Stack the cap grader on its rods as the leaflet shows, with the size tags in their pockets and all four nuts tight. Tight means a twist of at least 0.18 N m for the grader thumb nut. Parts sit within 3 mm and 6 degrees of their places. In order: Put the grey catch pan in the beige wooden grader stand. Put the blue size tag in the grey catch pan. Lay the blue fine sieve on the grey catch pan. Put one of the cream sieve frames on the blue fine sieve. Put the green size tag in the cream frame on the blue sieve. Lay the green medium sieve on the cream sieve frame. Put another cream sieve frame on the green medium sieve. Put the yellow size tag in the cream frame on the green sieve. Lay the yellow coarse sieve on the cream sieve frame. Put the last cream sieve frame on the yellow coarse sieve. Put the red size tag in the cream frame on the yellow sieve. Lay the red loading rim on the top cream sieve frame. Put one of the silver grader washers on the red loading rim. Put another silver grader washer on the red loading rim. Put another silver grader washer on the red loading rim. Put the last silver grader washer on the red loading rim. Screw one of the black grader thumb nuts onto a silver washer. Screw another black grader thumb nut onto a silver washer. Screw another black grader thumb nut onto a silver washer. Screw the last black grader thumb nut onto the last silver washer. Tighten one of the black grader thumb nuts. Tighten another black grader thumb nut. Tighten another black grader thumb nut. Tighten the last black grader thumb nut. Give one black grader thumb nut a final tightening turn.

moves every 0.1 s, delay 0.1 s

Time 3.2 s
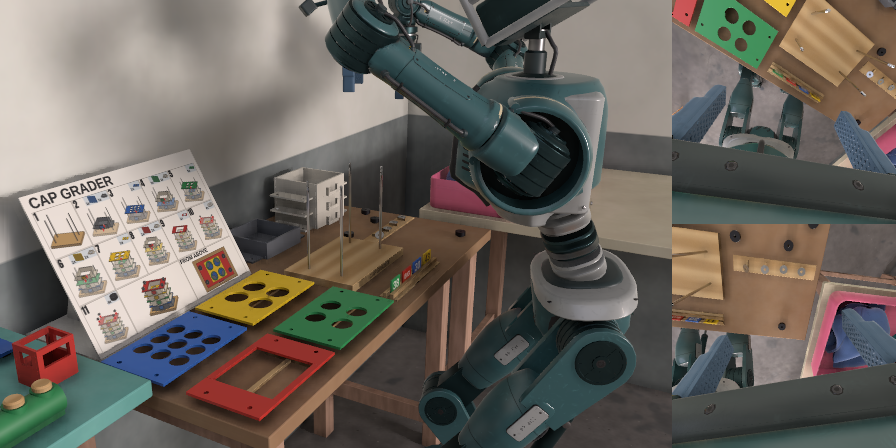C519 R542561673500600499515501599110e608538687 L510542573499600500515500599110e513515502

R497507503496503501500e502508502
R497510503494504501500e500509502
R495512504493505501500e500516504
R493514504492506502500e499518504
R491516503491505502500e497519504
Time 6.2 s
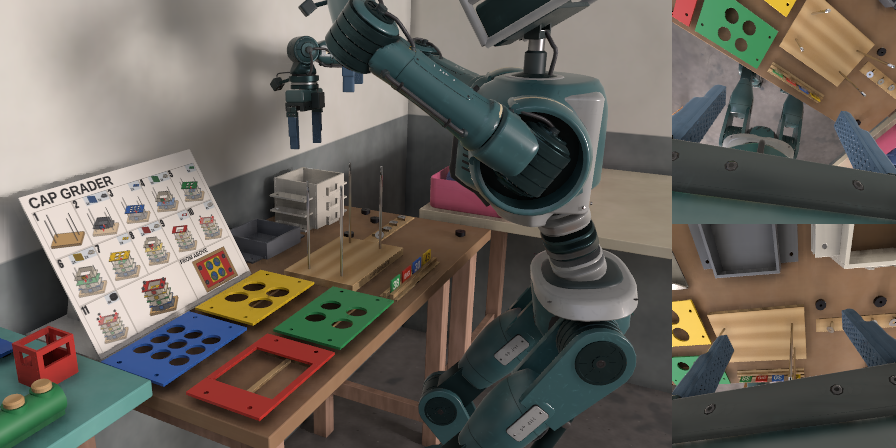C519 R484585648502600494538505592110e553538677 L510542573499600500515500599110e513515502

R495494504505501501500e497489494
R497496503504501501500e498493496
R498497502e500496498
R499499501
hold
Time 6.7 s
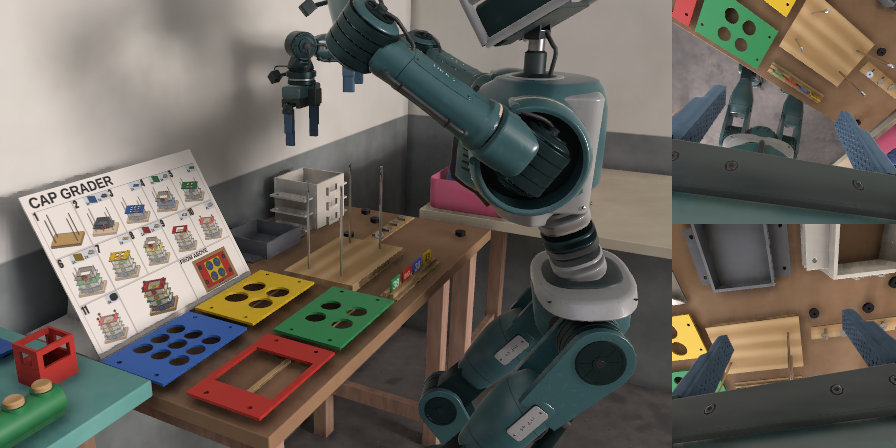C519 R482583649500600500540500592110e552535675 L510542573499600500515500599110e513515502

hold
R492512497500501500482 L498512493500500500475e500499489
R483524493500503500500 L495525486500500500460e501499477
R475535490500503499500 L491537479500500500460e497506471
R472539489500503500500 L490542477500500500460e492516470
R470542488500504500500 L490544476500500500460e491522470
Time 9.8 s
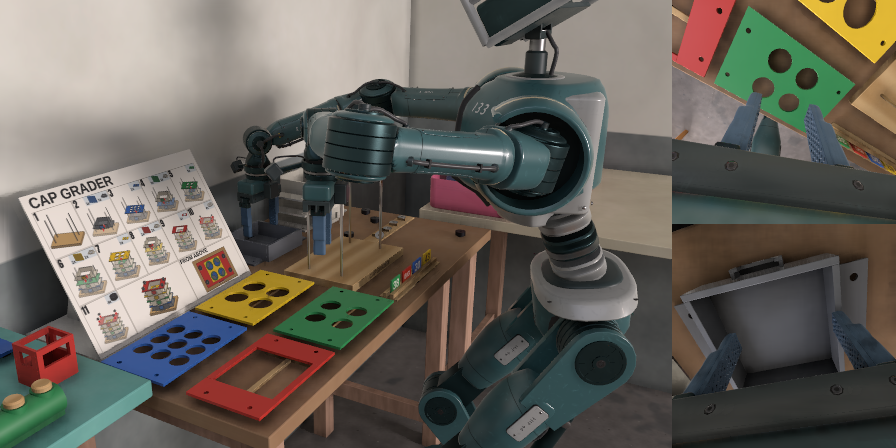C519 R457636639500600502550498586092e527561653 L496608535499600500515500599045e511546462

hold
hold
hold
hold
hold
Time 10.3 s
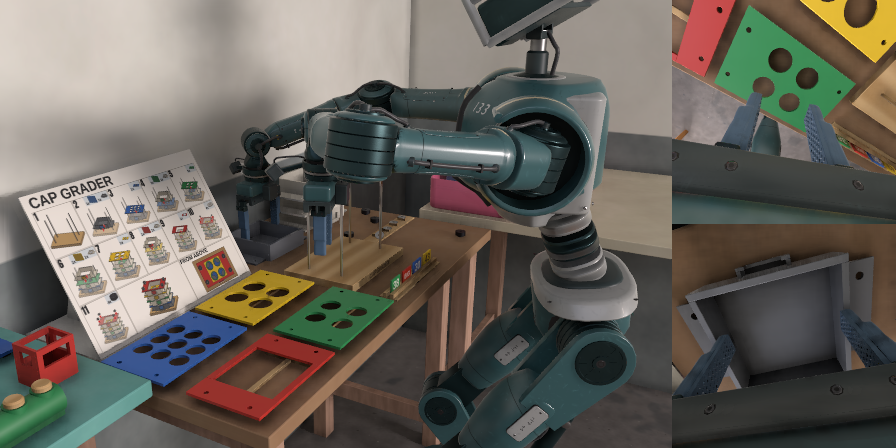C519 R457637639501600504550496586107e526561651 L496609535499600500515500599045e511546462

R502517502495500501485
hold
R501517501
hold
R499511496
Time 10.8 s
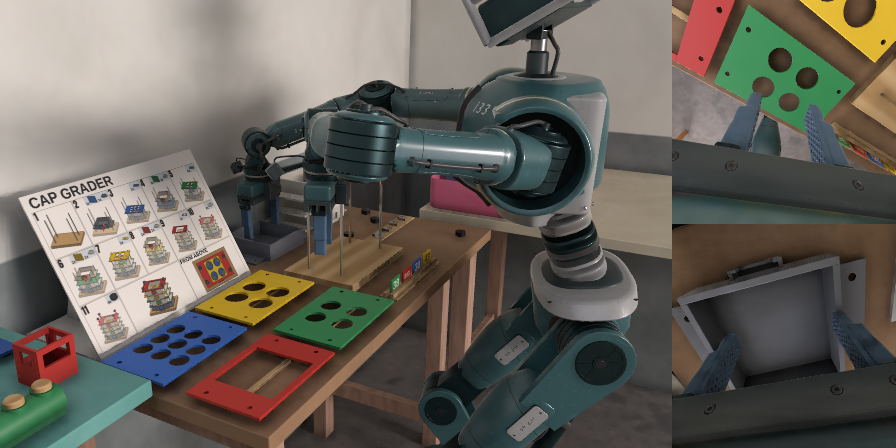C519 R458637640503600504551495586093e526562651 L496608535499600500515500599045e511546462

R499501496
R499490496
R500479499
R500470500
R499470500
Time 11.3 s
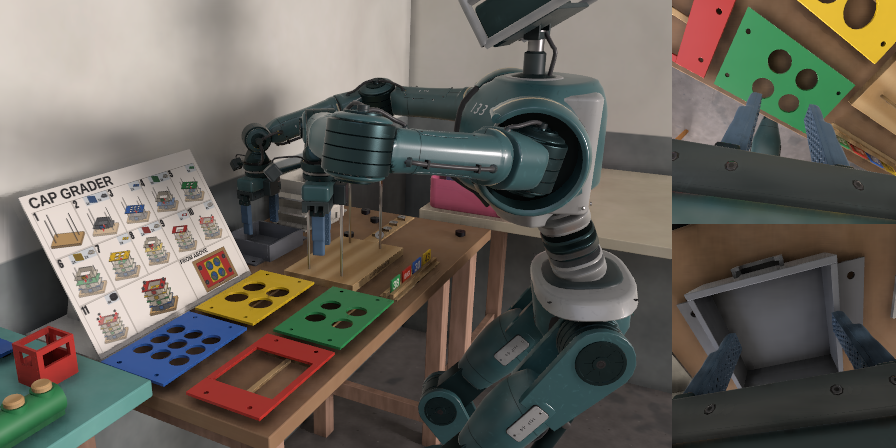C519 R457633639501600501550498586092e527559654 L496609536499600500515500599045e511546462

R499474500
R500478499
R500485499
R500493500
hold
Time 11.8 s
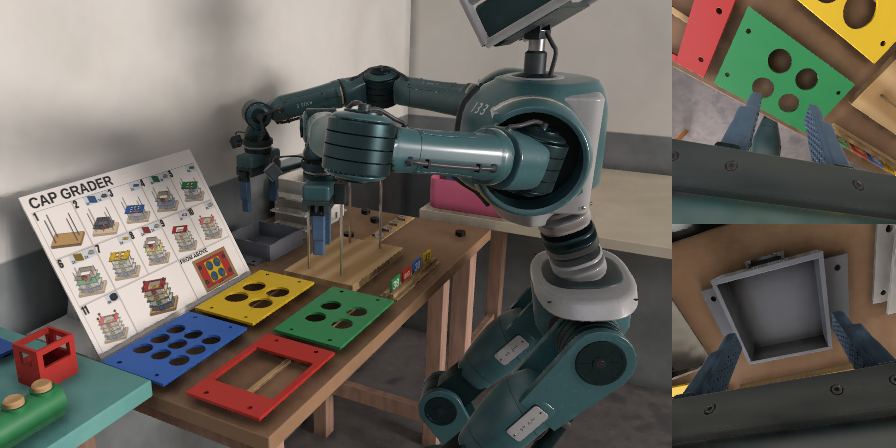C519 R457620639501600500550500586092e529553656 L496608536499600500515500599045e511546462

hold
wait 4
R500501499
hold
hold
hold
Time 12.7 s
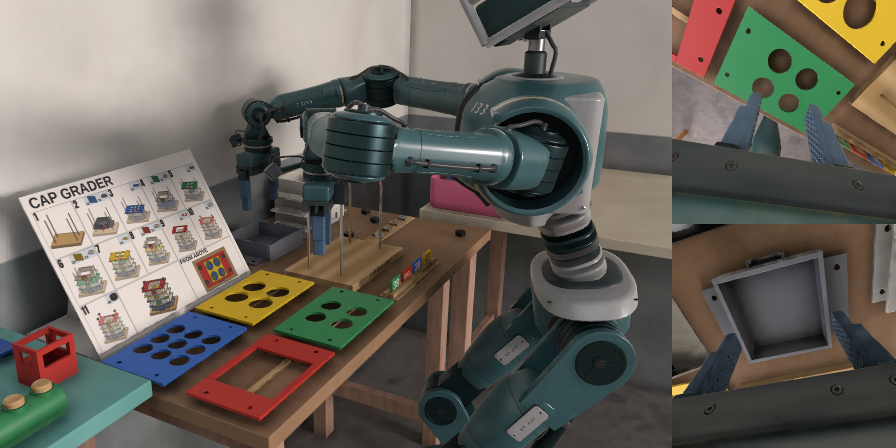C519 R457620639501600500550500586092e529553656 L496609536499600500515500599045e511546462

R502514497e499502499
R504528493500499500500
R505534491
R504531492
R503526495
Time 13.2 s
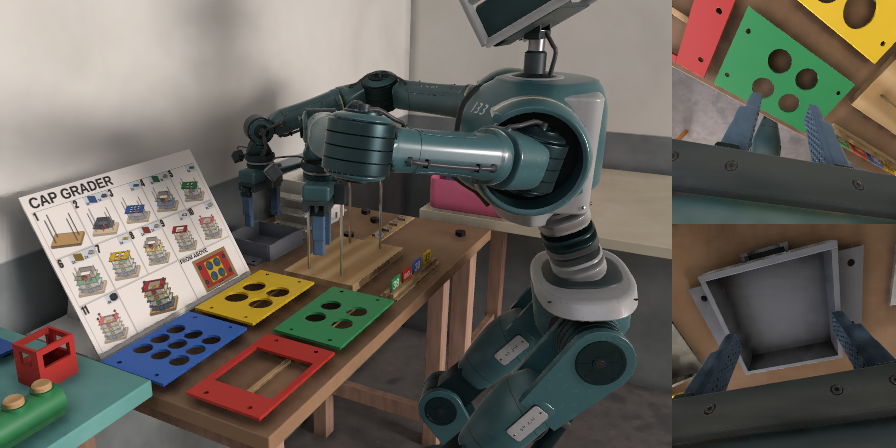C519 R459631636501600500550500587092e528556655 L496609536499600500515500599045e511546462

R501521498
R500517500
R500515500500500501516
R500508499
hold
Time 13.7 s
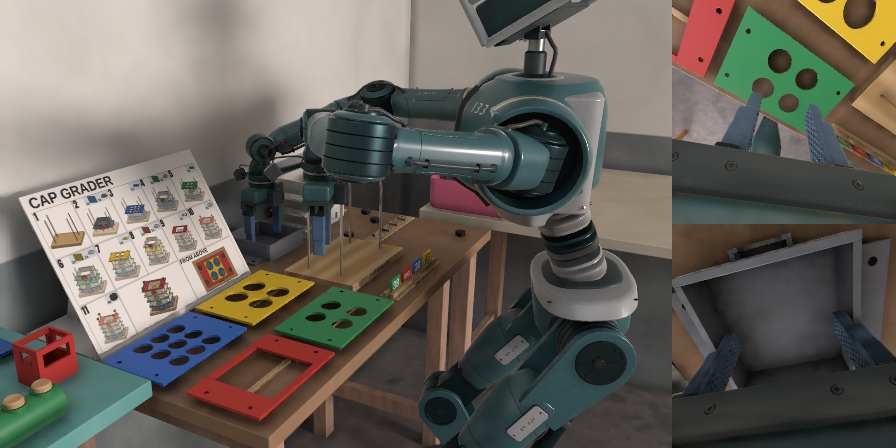C519 R459641635500600500550500587103e528562654 L496609536499600500515500599045e511546462

R500500500
hold
hold
R500488500500501500500
R501474499500506500500
R505459496500522500500
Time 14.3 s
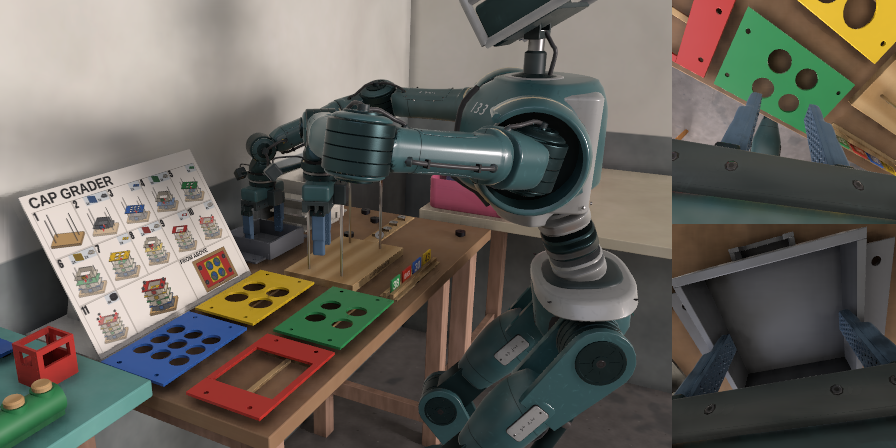C519 R459636635500600500553500585105e528559655 L496609536499600500515500599045e511546462

R510453494500538500500
R513449493500548500500
R514448492500551500500e511464507
R514448491500552500500
R514448491500552500500
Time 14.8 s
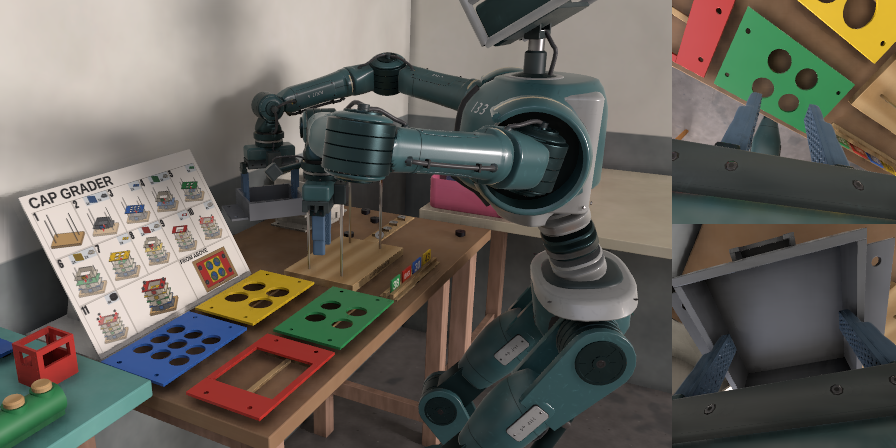C519 R466610631499600500598501520105e534542660 L496608536499600500515500599045e511546462

R515447491499552500500
R515447491499552500500
R519451489500553499500e515468498
R524459485500554499500e517469499
R533472480500555500500e520473503
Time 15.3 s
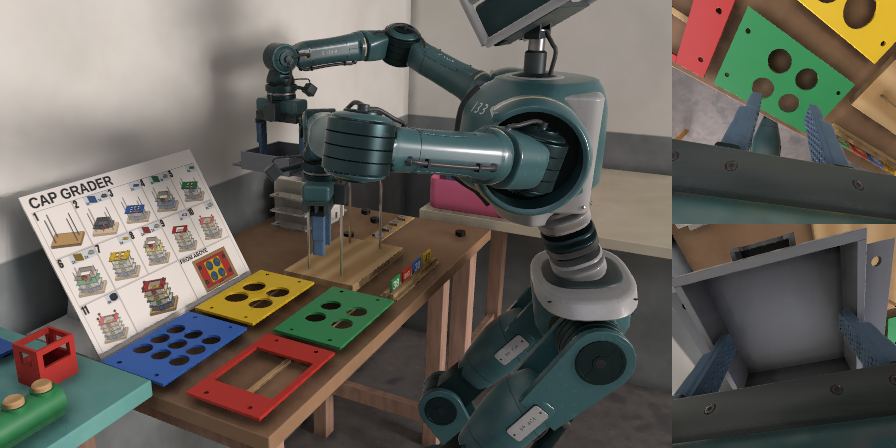C519 R475584625500600500573500431105e541526660 L496609536499600500515500599045e511546462

R541485476500555500500e523476505
R546495473500553500500e523478505
R548500472500552500500e522478502
R548504473499550500500e521479500
R544507475499547500500e518480496
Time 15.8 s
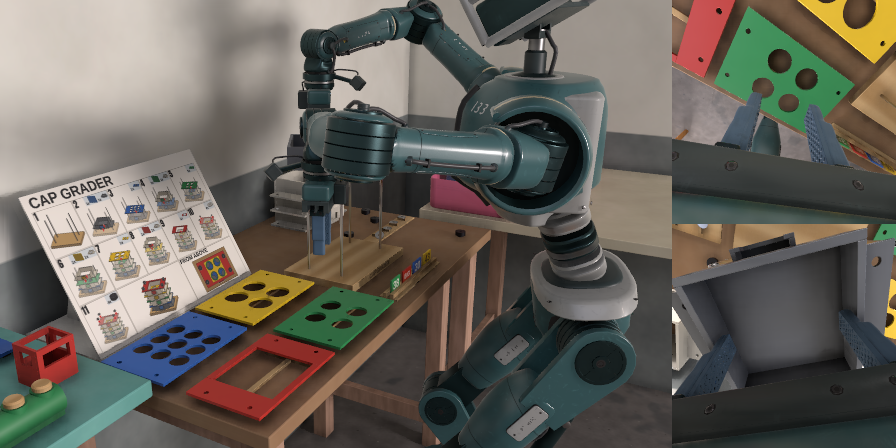C519 R498581611499600501485500401105e553514662 L496609536499600500515500599045e511546462

R531511482499534499500
R517514489500519499500
R507510495500508499500
hold
R500500500
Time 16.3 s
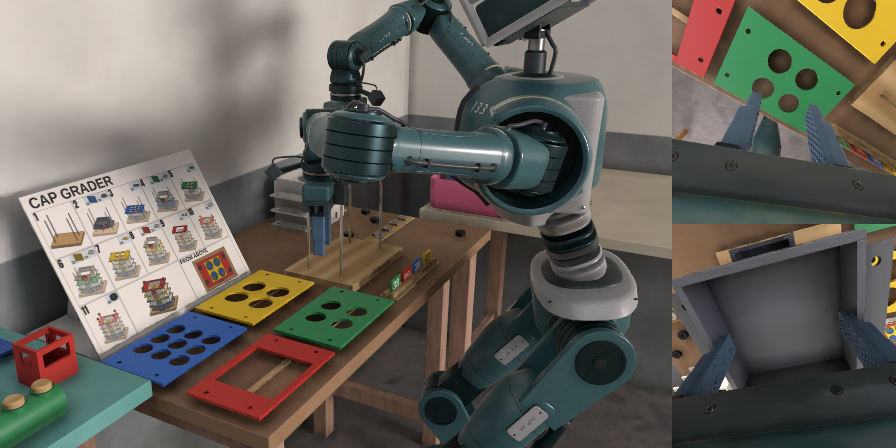C519 R507586606500600501452500412105e556511660 L496609536499600500515500599045e511546462

hold
hold
hold
R500499500
R500498500
hold
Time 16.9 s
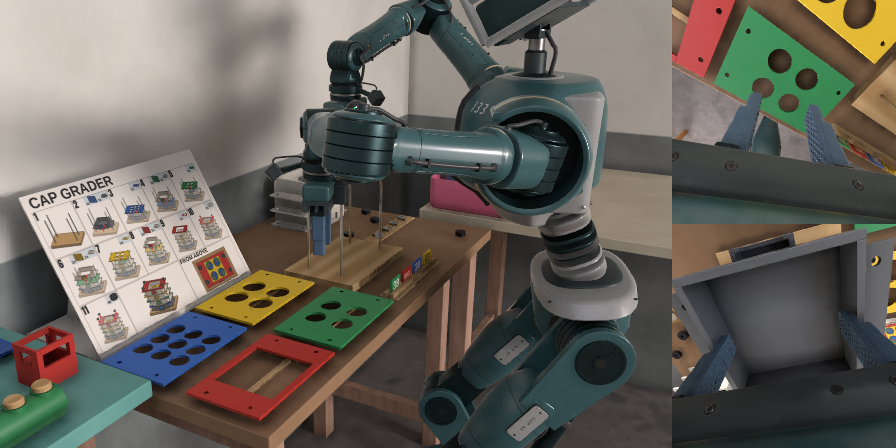C519 R507586606500600501453500412105e555511660 L496609536499600500515500599045e511546462

hold
hold
R500503500
R500506500
R500507500
R500506499
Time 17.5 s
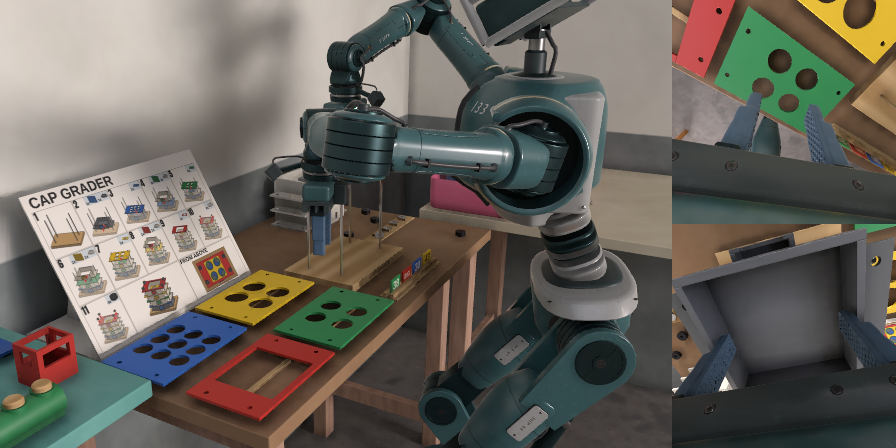C519 R507587606500600500453500412105e555511661 L496609536499600500515500599045e511546462

hold
R500501500
hold
hold
hold
R500513500e493512506
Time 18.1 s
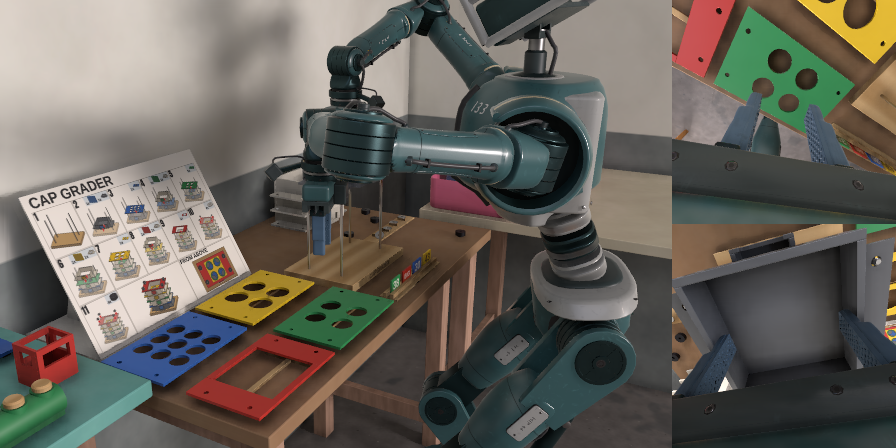C519 R507589606500600501453500412105e554512660 L496609536499600500515500599045e511546462

R500527500e488519507
R500537500e486518504
R501539500e485519503
R500540500e484524505
R499540500499500500500e484525503
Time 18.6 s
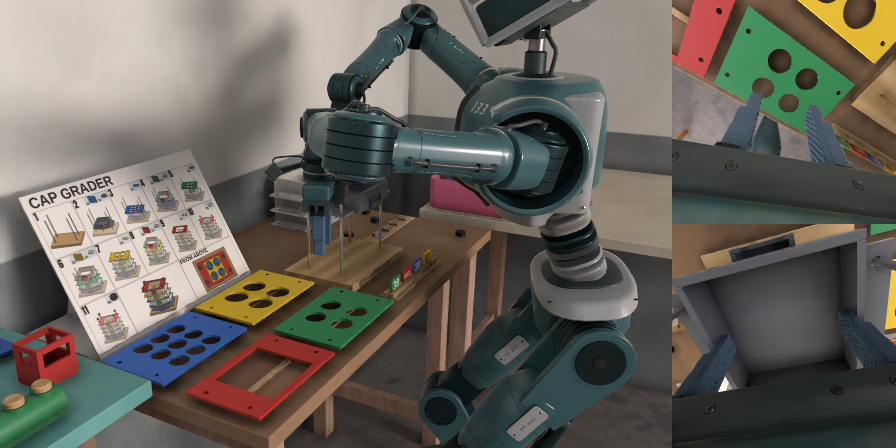C519 R507604606500600501453500412105e549519662 L496608535499600500515500599045e511546462

R499540500e484528503
R500540500500500500500e485529503
R500541500e486533504
R500539500e488531503
R500531500
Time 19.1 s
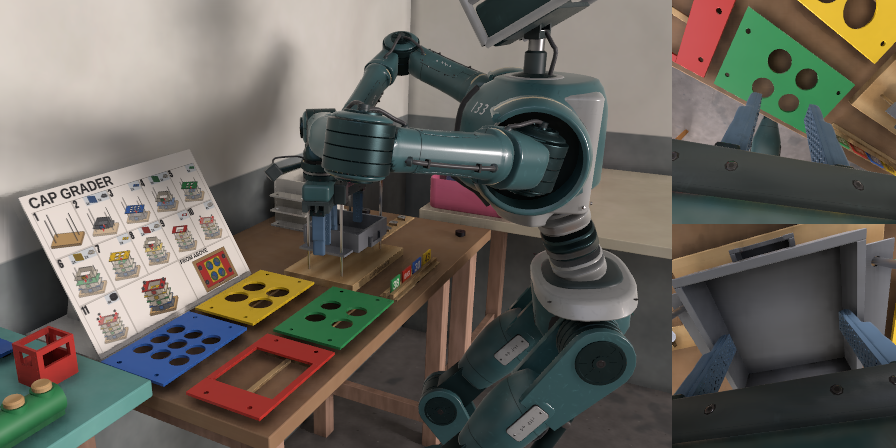C519 R507626606500600500453500412105e540535664 L496609536499600500515500599045e511546462

R500523501
R500516501
R500511500e498511501
R500506500
hold
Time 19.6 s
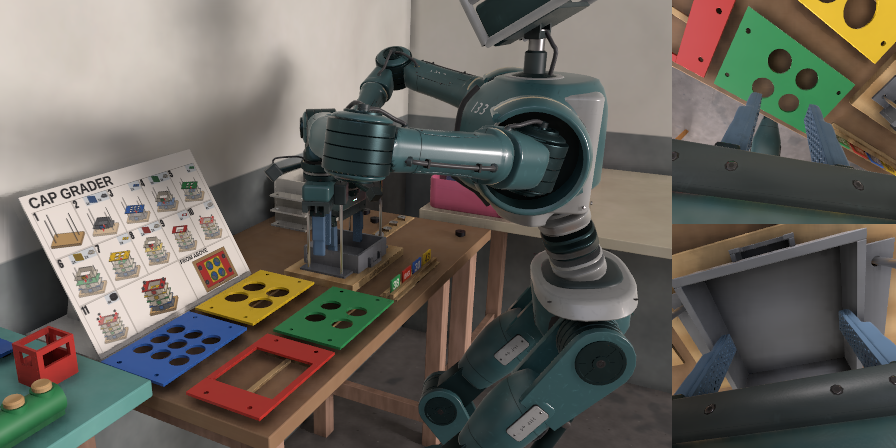C519 R507636606500600500453500412105e537544664 L496609536499600500515500599045e511546462

L500500500
hold
R500501500500500500490
R500501500500500500490
R500501500500500500490
hold
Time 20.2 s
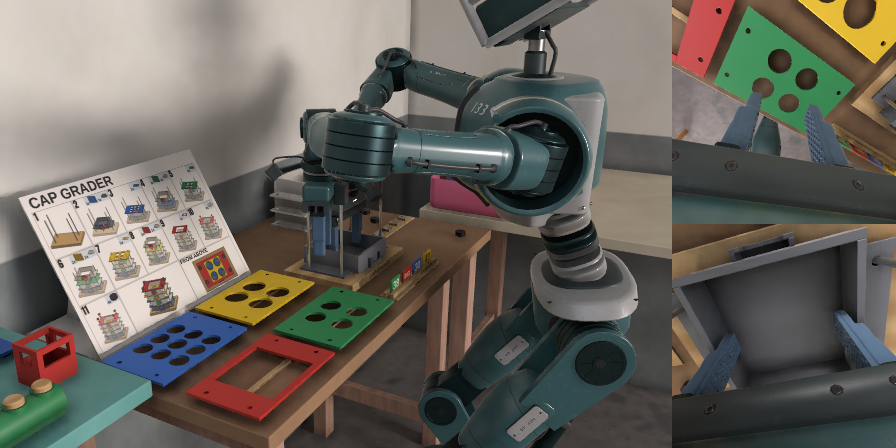C519 R507636606500600500453500412092e537544664 L496609536499600500515500599045e511546462

hold
hold
R500487500
R500473500
R500462500
R500459500
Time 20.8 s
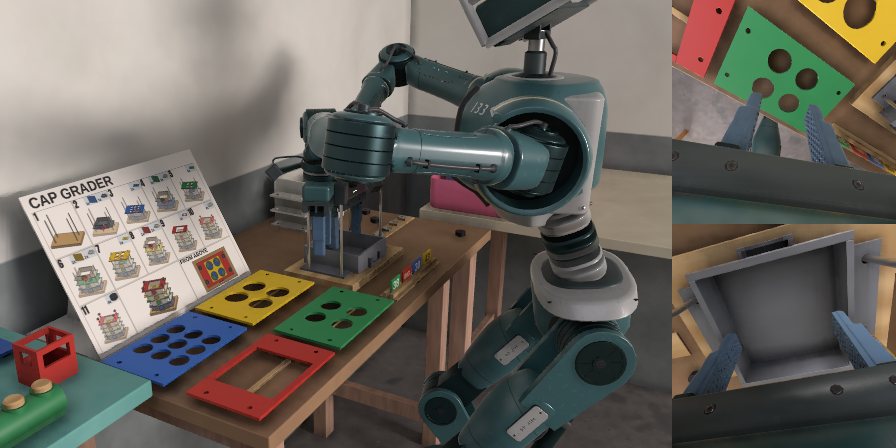C519 R507629606500600500453500412092e539541665 L496609536499600500515500599045e511546462

R500455500
R500453501
R500452501e514478502
R500453500
R500453500
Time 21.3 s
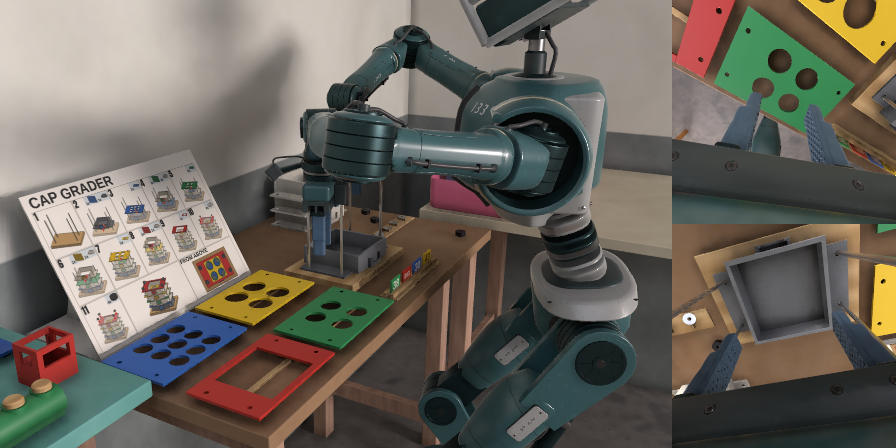C519 R507602606500600500453500412092e547529668 L496609536499600500515500599045e511546462

R500456500
R500464500
R500475499
R500487500
R500496500
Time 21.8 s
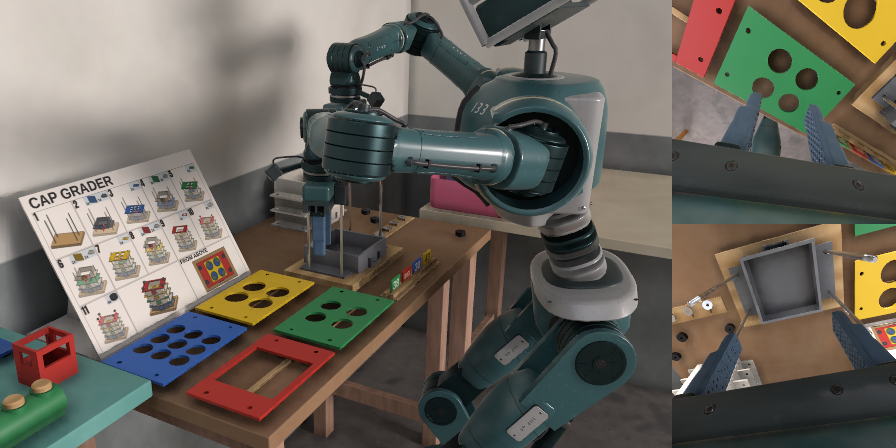C519 R507586606500600500453500412092e551524667 L496609536499600500515500599045e511546462

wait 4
R500501500
hold
hold
hold
B500502496
B500507484
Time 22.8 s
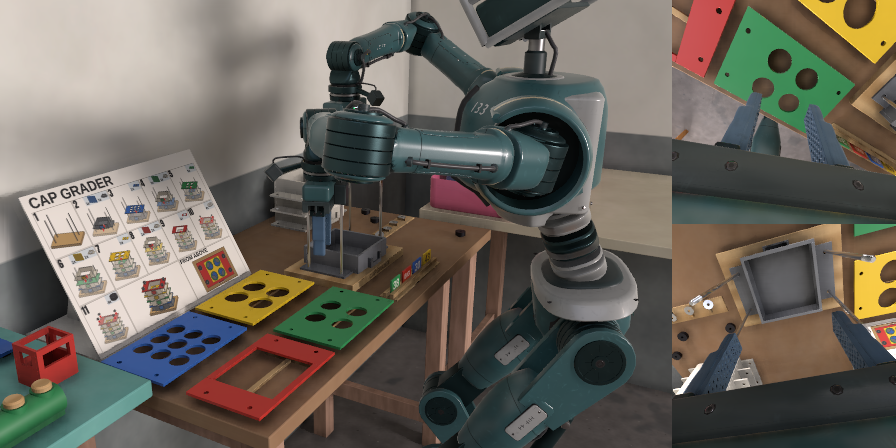C519 R507586607500600500452500412092e551524667 L496609536499600500515501599045e510546462

B500515466
B501522449
B502527438
B502530432
B502530432
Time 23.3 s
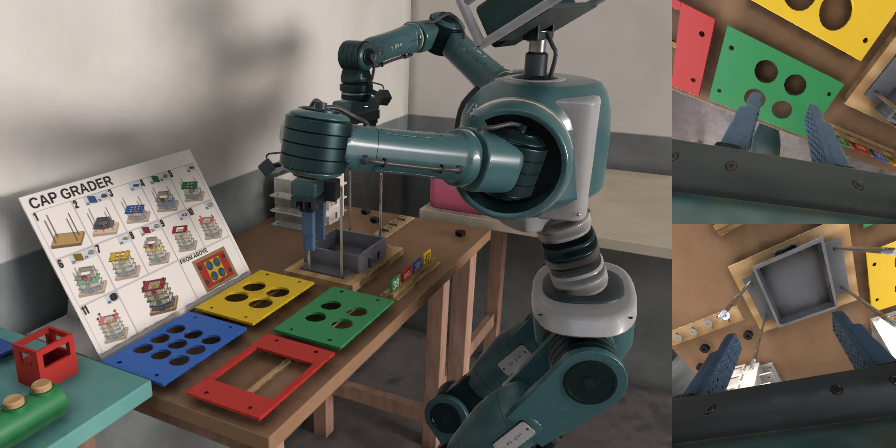C519 R514586611500600500439500421092e564524665 L491609542499600500531501595045e497546466

B502527438
B502522449
B501516463
B500508481
hold
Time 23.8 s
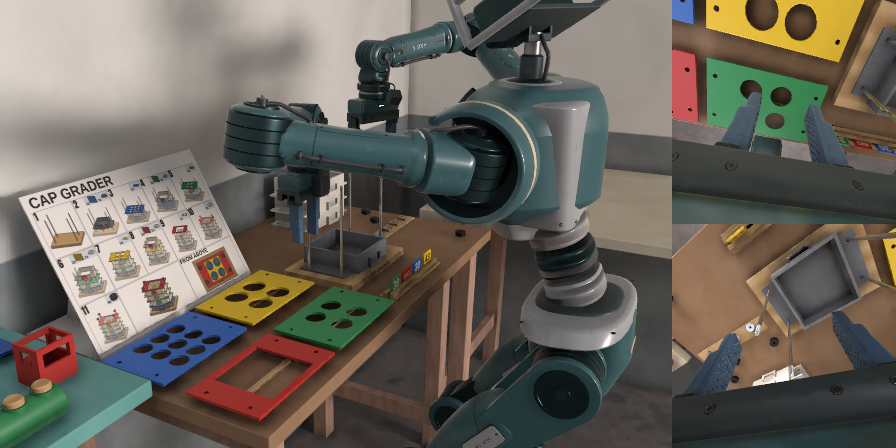C519 R522586614500600500425500434092e585524656 L488609551499600500548500588045e476546477

hold
hold
hold
hold
R510505493500480500475
R520511487500459500460
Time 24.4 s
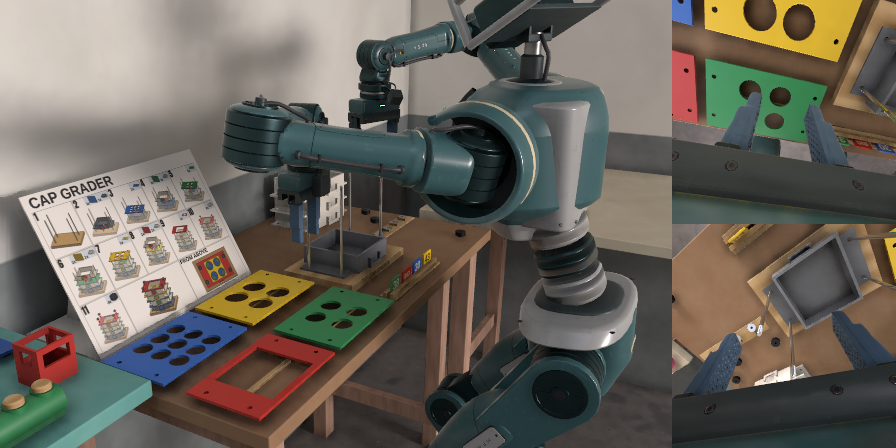C519 R523586614500600500427500432092e585524657 L488609551499600500548500588045e477546477

R526514484500447500460
R526515484500445500463e505511507
R524517484500445500500e502510505
R521518485500445500500e499512505
R518521486500444500500e496514505
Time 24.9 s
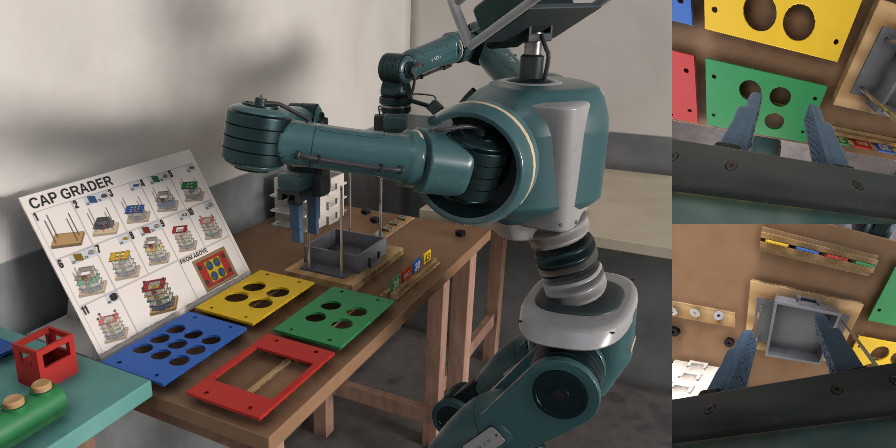C519 R535593606500600501504501400055e587529660 L488609551499600500548500588045e477546477

R515524487500444500500e493515504
R512527489500444499500e490517503
R509530490500445499500e488518502
R507532490499445500500e487518500
R506532490499444500500
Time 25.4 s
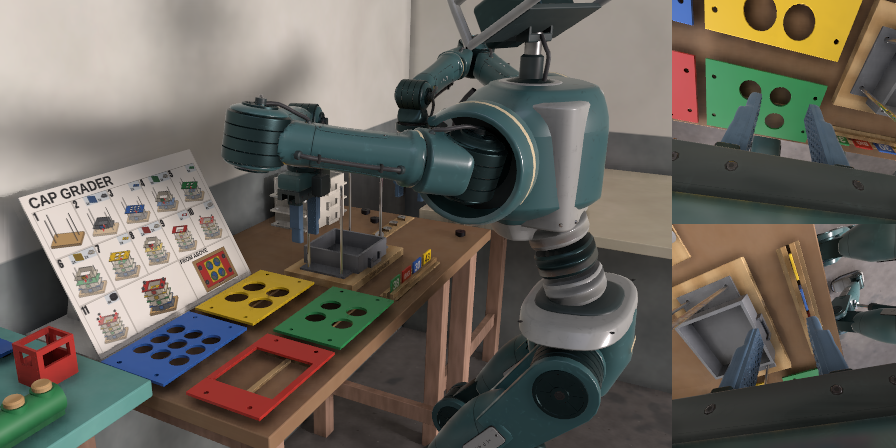C519 R543606600500600501587500450045e582538661 L488609551499600500548500588045e477546477

R506531490499444500500
R506531491500445500500
R507531491500445500500e485516496
R507531491500445500500e484512494
R506528491500450500500
